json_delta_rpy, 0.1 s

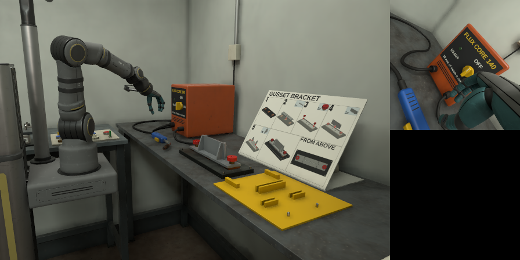R 427 179 150, 17 9 -98, 90 40 19, 34, tips 13 16 104, 18 63 105, 4 62 106. Base. Camera -32 -1067 336, 46 86 -21, 88 -47 1

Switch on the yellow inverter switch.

{"arm": {"position": {"x": 4.4, "y": 3.4, "z": 0.0}, "rotation": {"roll": -3.1, "pitch": -4.9, "yaw": 3.9}}}
